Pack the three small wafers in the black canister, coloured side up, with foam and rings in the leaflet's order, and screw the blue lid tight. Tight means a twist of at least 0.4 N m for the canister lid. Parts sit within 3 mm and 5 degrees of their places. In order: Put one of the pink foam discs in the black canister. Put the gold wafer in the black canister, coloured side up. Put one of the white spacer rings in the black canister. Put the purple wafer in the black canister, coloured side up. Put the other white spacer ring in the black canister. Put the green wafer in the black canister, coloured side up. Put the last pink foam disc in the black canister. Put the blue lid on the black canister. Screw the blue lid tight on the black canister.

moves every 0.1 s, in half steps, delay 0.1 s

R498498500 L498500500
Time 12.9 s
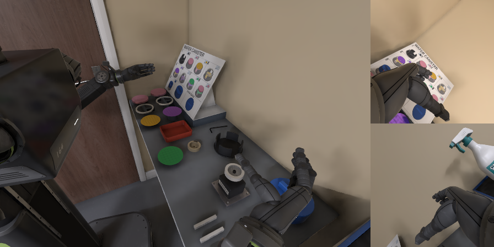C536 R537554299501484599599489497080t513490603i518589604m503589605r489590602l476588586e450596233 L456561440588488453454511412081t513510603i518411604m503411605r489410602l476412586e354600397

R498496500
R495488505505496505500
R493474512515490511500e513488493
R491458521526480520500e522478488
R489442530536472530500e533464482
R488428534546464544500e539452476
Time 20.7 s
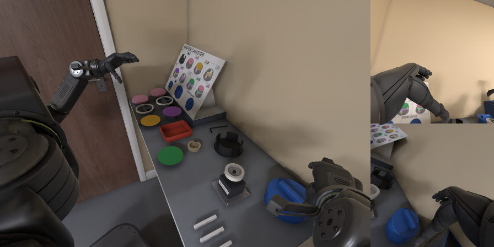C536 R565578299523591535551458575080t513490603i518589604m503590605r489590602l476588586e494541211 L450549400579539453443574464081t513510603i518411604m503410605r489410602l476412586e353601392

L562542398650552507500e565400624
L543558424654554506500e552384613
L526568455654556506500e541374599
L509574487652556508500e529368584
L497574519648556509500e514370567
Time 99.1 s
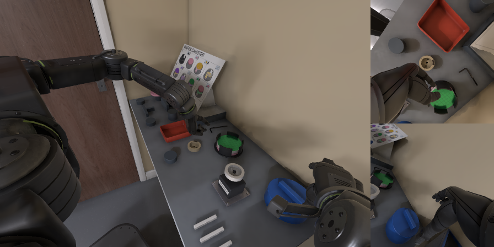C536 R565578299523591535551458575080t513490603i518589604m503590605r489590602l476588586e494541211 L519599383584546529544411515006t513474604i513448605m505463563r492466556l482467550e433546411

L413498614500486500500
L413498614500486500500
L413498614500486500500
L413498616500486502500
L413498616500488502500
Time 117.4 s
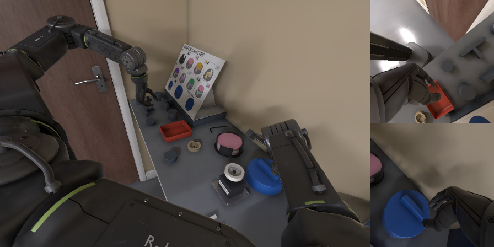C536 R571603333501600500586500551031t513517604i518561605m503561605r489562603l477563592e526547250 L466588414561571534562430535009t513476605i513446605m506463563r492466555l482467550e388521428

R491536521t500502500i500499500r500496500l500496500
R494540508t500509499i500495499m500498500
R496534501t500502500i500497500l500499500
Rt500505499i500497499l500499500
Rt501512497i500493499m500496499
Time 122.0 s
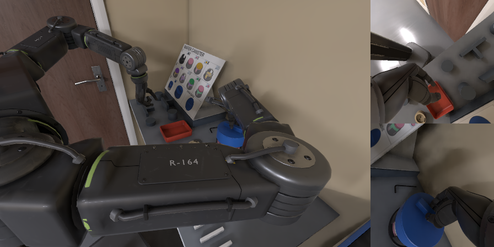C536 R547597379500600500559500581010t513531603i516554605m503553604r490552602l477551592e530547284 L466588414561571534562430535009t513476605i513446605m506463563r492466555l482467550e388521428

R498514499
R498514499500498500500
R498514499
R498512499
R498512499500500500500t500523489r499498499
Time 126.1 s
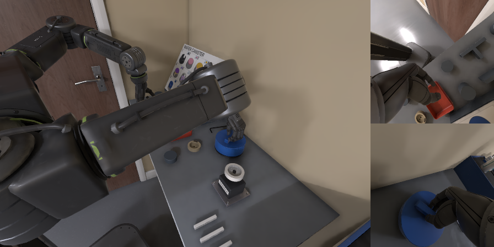C536 R548608379485598514569521431011t511528604i517551604m503552603r490553602l477547591e517534321 L465588414562571534562430535009t513476605i513446605m506463563r492466555l482467550e388521428

R499486496502502501500i500502500
R499474494502492500500t501499499i500502500m500502500r500502500l500502500
R498464492502470500500t501499499i500503500m500502500r500502500l500503500
R499462494502448500500t501494500i500506501m500506501r500506500l499507501e512462472
R500472498502418500500t501492501i500506501m500507501r500507500l500511501e517464461
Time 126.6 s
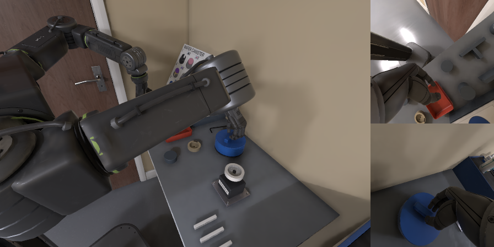C536 R548605379484598514572521434017t511525603i517555604m503555604r489556602l477550591e517530320 L465588414561571534562430535009t513476605i513446605m506463563r492466555l482467550e388521428

R500484502500394500500i500505501m500504501l500510501e520470454
R500492502500376502500m500502501l501508500e531488441
R499496502500368502500e535504434
R497498503500364502500
R496498501500362500500t501499500
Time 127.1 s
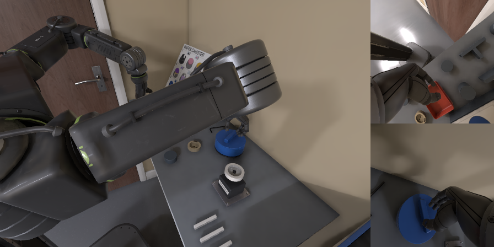C536 R548602379478597499597522504030t512518604i517561605m503561605r489562602l477563592e522525310 L465588414562571534562430535009t513476605i513446605m506463563r492466555l482467550e388521428

R494498501502362500500
R494498501502362500500i500501500e523532451
R496500501502362501500
R496500499502362500500
R496500499502362501500
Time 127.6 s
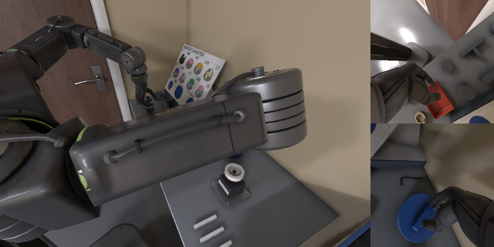C536 R547602379488597480551523583031t513517604i517562605m503561605r489562602l477563592e527529298 L465588414562571534562430535009t513476605i513446605m506463563r492466555l482467550e388521428

R495500497502364501500
R495502497502366501500e496556528
R493504496502370501500
R493512498502384501500e482534554
R493520496502406501500
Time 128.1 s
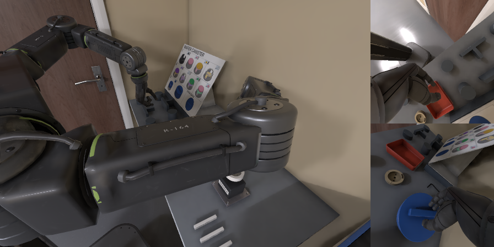C536 R547602379508598479464522590032t513517604i517562605m503561605r489562602l477563592e528540299 L466588414561571534562430535009t513476605i513446605m506463563r492466555l482467550e388521428

R495526497500436502500
R497528497500462500500t500502500i500497500m500497500r500497500l500497500
R497526497t500503500i500498500m500499500r500495500l500496500
R499520496500492498500t501512498i500493499m500497499r500494500l500494500
R498510499t500503500i500495500m500495500l500496500
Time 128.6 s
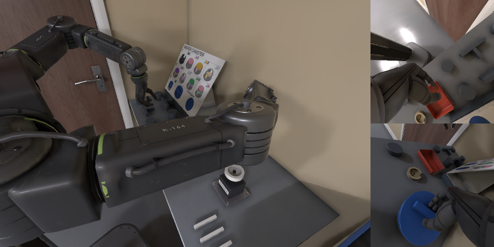C536 R547608379514598484433521571027t513519604i517559605m503559605r489558602l477560592e525546306 L466588414562571534562430535009t513476605i513446605m506463563r492466555l482467550e388521428

R498502499t500502501i500495500r500495500l500495500
Rt499500501i500496500m500496500r500495500l500495500
Rt499503500i500495500m500495500r500495500l500495500
Rt500504500i500495500m500495500r500494500l500495500
Rt500504500i500499500m500495500r500500499l500495500
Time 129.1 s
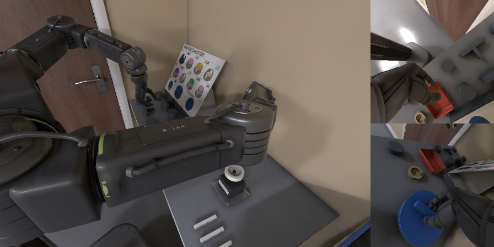C536 R547608379515598484432522570015t512524604i517552606m503553605r489552603l477552592e525546306 L465588414562571534562430535009t513476605i513446605m506463563r492466555l482467550e388521428

Rt501509498i500496499m500499499r501497499
Rt502521492i500490496m500496497r501496499
Rt504531485i499484493m500493496r501496499
R498500499500502500500i499484493m500492496r500495498
R498502499500510500500t503530486i499483493m501491497r500494498l500498500
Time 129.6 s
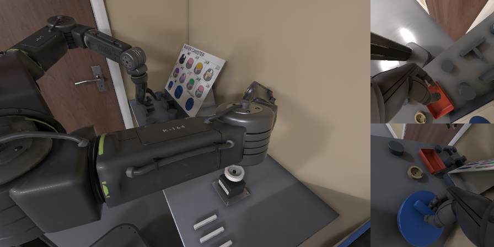C536 R547608379515598484432522570011t513527604i517551605m503551605r490551603l477548592e525546306 L466588414561571534562430535009t513476605i513446605m506463563r492466555l482467550e388521428

R500506498500522500500i500482493r500495498l500499500
R500508500500546500500
R502510500500572500500t503530485l501498500e513488468
R504510499500602500500e515470461
R504510499500624500500e514456464 Le504500499
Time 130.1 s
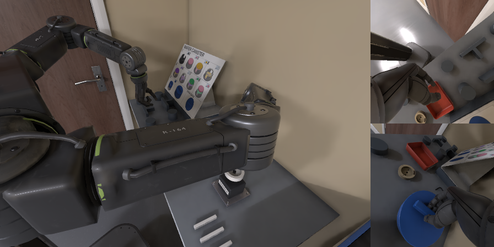C536 R547609379510598481454522586011t513526604i518549605m504550605r489550602l477547592e526545303 L465588414562571534562430535009t513476605i513446605m506463563r492466555l482467550e388521428

R505510497500638500500t504532485i498485494m500493497r501497499l499500500e507442478
R505510497502646500500
R505510495502648500500e494450510
R505510495502648500500e492474518
R504510493502648500500e490492527
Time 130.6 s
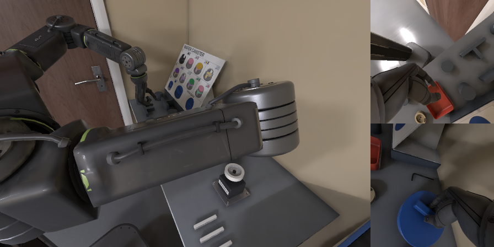C536 R547609379490597480545522587011t513526604i517549605m504550605r490550602l476547592e527534299 L465588414562571534562430535009t513476605i513446605m506463563r492466555l482467550e388521428

R504510493502648500500i500485493l501499499e485498541
R502510491501648498500e480504554
R502510491500650498500e473506566
R500510492500650498500e467508576
R498508492500646498500e465516576
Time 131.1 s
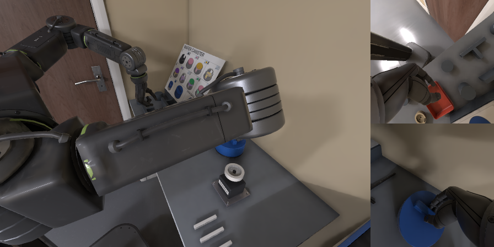C536 R548609379478597499597522507011t513526604i517549605m504550604r490550602l477547591e525532306 L465588414562571534562430535009t513476605i513446605m506463563r492466555l482467550e388521427

R496508493498630499500e462514571
R497508495498608500500e465516566
R497508497498580500500e470514546
R497506497500556500500t503524490i500489496m500495498r500499500e481514531
R498500499t501509498i500496499m500498500
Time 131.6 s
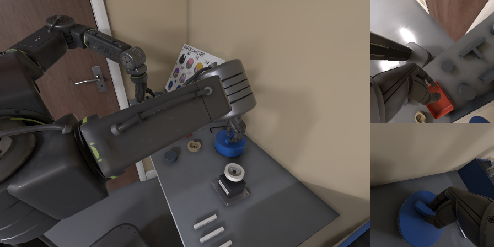C536 R548610378483598514573522435011t512526604i517549605m504550604r490550602l477547591e518533319 L465588414562571534562430535009t513476605i513446605m506463563r492466555l482467550e388521427

R498492499t500499500i500501500m500501500r500501500l500501500
R498482500500502500500t500499500m500501500l500502500e494486508
R498470500500492500500t500499500i500502500m500502500r500502500l500502500
R498462500500472498500t500499500i500502500m500502500r500502500l500503500
R500462498500448500500t501495500i500505500m500506500r500506500l500507500
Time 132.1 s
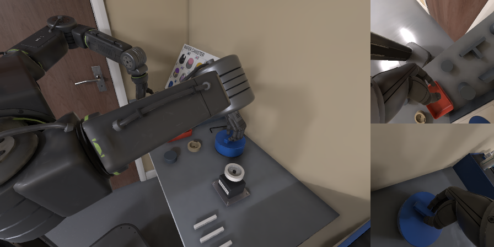C536 R548607379484598515569522431016t512523605i517552605m504552605r490552602l477549591e517532320 L466588414561571534562430535009t513476605i513446605m506463563r492466555l482467550e388521427

R500472500500418500500t500493500i500510500m500509500r500509500l500513501
R500484502500394500500i500508500m500507500r500508500e522472454
R500492502500376500500l500508500
R499496502500368500500t500499500e533500432
R497496503500364502500m500501500
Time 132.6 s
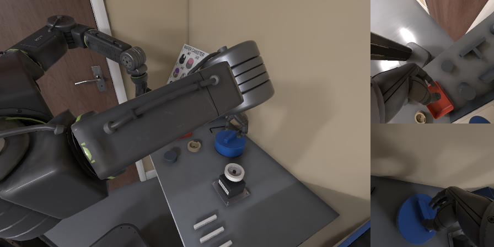C536 R548603379479598503597522486032t512517605i517561605m504561605r490561602l477563592e521525312 L465588414562571534562430535009t513476605i513446605m506463563r492466555l482467550e388520428

R494498501502362501500
R496498501502362501500
R496498501502362500500e522530454
R496500501502364500500
R494498501502364500500
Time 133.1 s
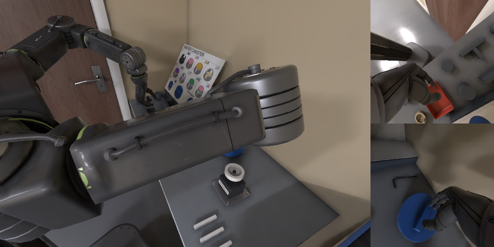C536 R547602379485597483566523571032t512516605i517561605m504562605r490562602l477564592e527529299 L466588414562571534562430535009t513476605i513446605m506463563r492466555l482467550e388521427

R494500499502364501500
R495500497502362501500
R495502495502364501500e498556525
R495504495502368501500
R493512496502386501500e484534553
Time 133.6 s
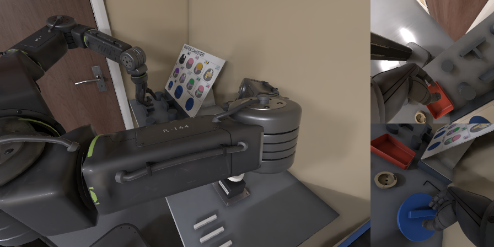C536 R547603379505597478480523595032t512516605i517561605m504562605r490562602l477564592e528539297 L466588414561571534562430535009t513476605i513446605m506463563r492466555l482467550e388521427

R493520498502406501500
R495528497500436502500
R497530497500462500500t500504499i500498500m500498500r500497500l500497500
R497526497500482500500t501505499i500499500m500499500r500496500l500496500
R497518497t501513497i500495499m500498499r500495500l500495500
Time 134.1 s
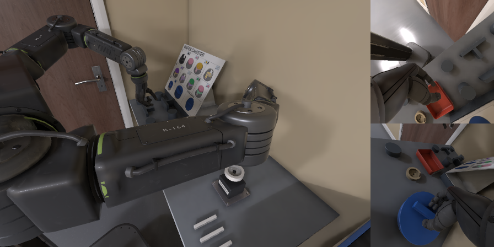C536 R547607379514598484434521572029t512518604i517560605m504561605r490560602l477562592e525545305 L466588414561571534562430535009t513476605i513446605m506463563r492466555l482467550e388520428

Rt500503500i500497500m500496500
R498502499t500501501i500497501r500495500l500495500
Rt500494502i500498501m500496501r500495500l500495500
Ri500496500m500496500r500495500l500495500
Rt500497500i500495500m500495500r500495500l500495500
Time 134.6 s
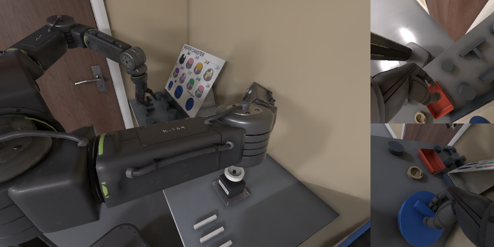C536 R546609379514598485433521571022t513521605i517556605m504556605r490553602l477555592e525547306 L465588414562571534562430535009t513476605i513446605m506463563r492466555l482467550e388520428

Ri500495500m500495500r500495500l500495500
R499498496i500495500m500495500r500501500l500495500
Ri500494500m500495500r500501500l500495500
Rt500502500i500497500m500499500r500499500l500496500
Rt501515496i500494497m500497498r500498499l500499500
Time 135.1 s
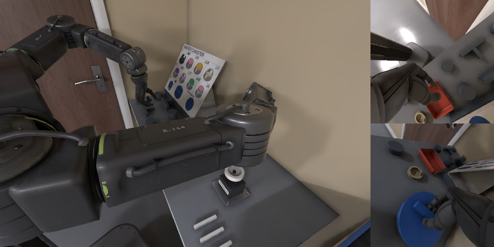C536 R547609379515598485433521571017t513520604i517549606m504549606r490551602l477547592e525547306 L465588414562571534562430535009t513476605i513446605m506463563r492466555l482467550e388520428

R500500498500502500500t502526491i499488494m500495497r500496498
R500504498500516500500t503531487i499484492m500492496r500496498
R500510500500534498500t503529488
R500516500500560498500t504530487i500483492m500491496l500498500
R502520500500582498500i501483493
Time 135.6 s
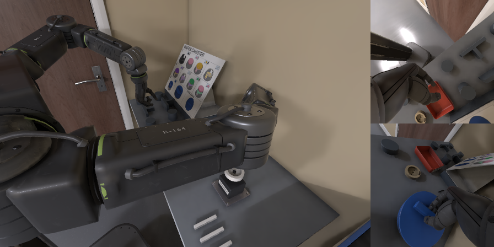C536 R547609379513598483441522577011t512524604i515547604m503548604r489548601l477547592e525547305 L465588414562571534562430535009t513476605i513446605m506463563r492466555l482467550e388520428

R504524499500602500500i499485494l501498499
R505526497502616500500i495487494m501493497l500498499
R507528494502622501500
R507530494502624501500
R506530490502618501500
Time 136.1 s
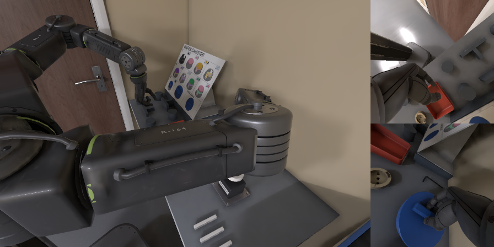C536 R547610380500598479508521597010t511522604i521543603m503547603r489548601l477546592e528542298 L465588414562571534562430535009t513476605i513446605m506463563r492466555l482467550e388520428

R503530489502612501500
R501530487500598502500i495491496
R500530490500586502500
R500530490500572502500
R500532492500562502500t507533486i498489495r501498500
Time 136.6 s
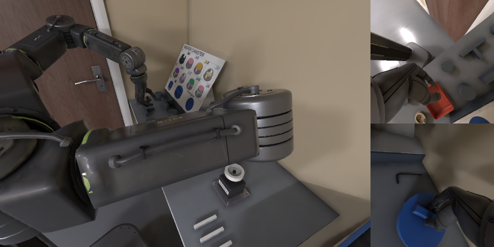C536 R548611380486598486569520570011t509521604i518543603m503547603r489549601l477549592e528537299 L465588414562571534562430535009t513476605i513446605m506463563r492466555l482467550e388520428

R500532492499554502500
R500530492499550502500
R500530492499546502500
R498530492500540502500
R498530492
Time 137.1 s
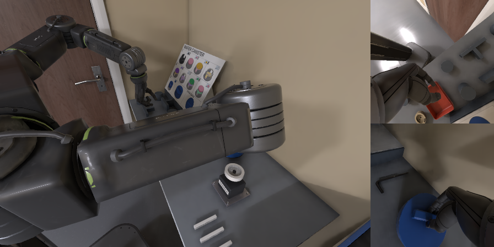C536 R549611380483598491588519543011t505519604i515540602m504546602r490550602l479552593e526537303 L465588414562571534562430535009t513476605i513446605m506463563r492466555l482467550e388520428

hold
hold
hold
hold
R494522493499494504500t511530491i502497499m500497500r499499500l498494499
R492514494499480504500t508521496i501498499m500498500l500496499
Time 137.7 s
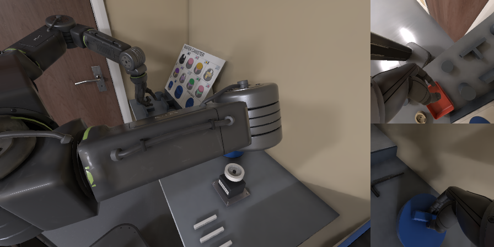C536 R549611380483598492591519537011t504519604i515539602m504546602r490550601l479552593e526537304 L465588414562571534562430535009t513476605i513446605m506463563r492466555l482467550e388520428

R493506496501476504500t503507499i500499499m500499500r500499500l500498500
R495502495501478504500t499499500i499499500m500500499r501500500l500501500
R495496495500484502500t499498500i499500500m500501500r501502500l500502500
R495490495500490502500t499498500i499501500m500502501r500503500l500504500
R495478495t499498499i499502499m500503500r500503500l500504500
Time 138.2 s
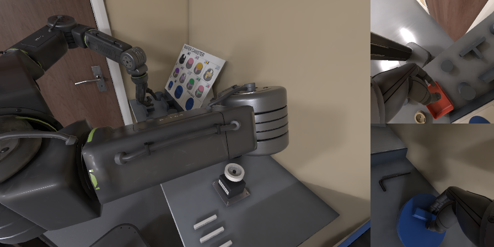C536 R549611380483598489584520550015t505517604i515541603m504547602r491551601l479553593e527537302 L466588414561571534562430535009t513476605i513446605m506463563r492466555l482467550e388520428

R497464497t499498499i499502499m500503500r500503500l500504500
R498444499t503495500i499514501m500511501r500508500l499509499
R497432497t505501501i500515502m500508502r499505501l498507499e499466494
R493430489t506499501i502517503m500511502r499508501l498509499
R486434475t505502501i502508502m500506502r499505500l499503500
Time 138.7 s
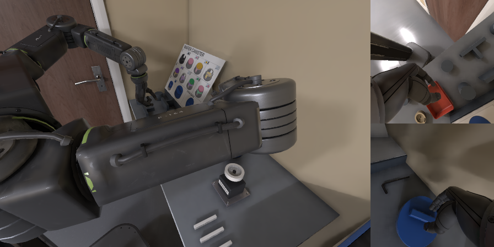C536 R549601380482598489584521551030t508514604i514555604m503557604r490559602l478563592e527533300 L465588414561571534562430535009t513476605i513446605m506463563r492466555l482467550e388520428

R473440449t503499500i503507501m500507501r500506500l499504500
R463444425t502500500i502503500m500503500r500503500l500501500
R458452412t501497500i501505500m500504500r500504500l500503500
R458460413t501498500i501502500m500502500r500502500e505472419
R465472432t501498500i500503500m500503500r500503500l500503500
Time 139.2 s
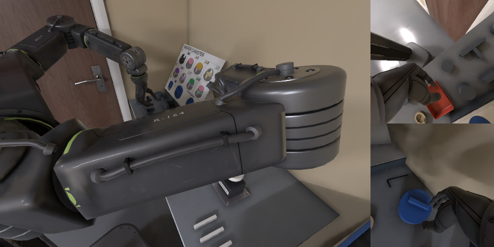C536 R543590368483598490584520551040t512513604i517566605m503565605r489566602l477568592e529525288 L465588414562571534562430535009t513476605i513446605m506463563r492466555l482467550e388520427

R474482453
R486490475t500499500
R493494487
R497498495
hold
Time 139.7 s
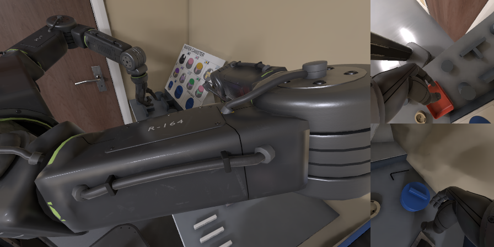C536 R539587361483598489584520551044t513511604i517568605m503568605r489568602l477570592e529523279 L466588414561571534562430535009t513476605i513446605m506463563r492466555l482467550e388521427

hold
hold
hold
hold
hold
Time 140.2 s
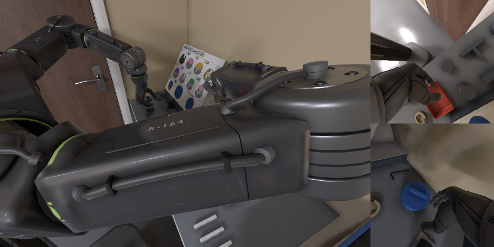C536 R539587361482598489584521551044t513511604i517568605m503568605r489568602l477570592e529523278 L466588414561571534562430535009t513476605i513446605m506463563r492466555l482467550e388521427

hold
hold
hold
hold
hold
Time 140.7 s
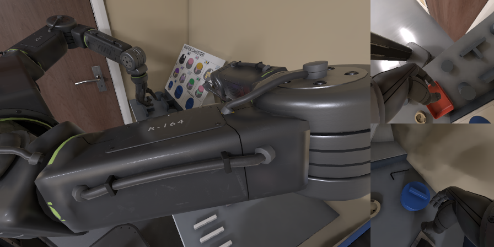C536 R539587361482598489584521551044t513511604i517568605m503568605r489568602l477570592e529523278 L466588414561571534562430535009t513476605i513446605m506463563r492466555l482467550e388521427

done
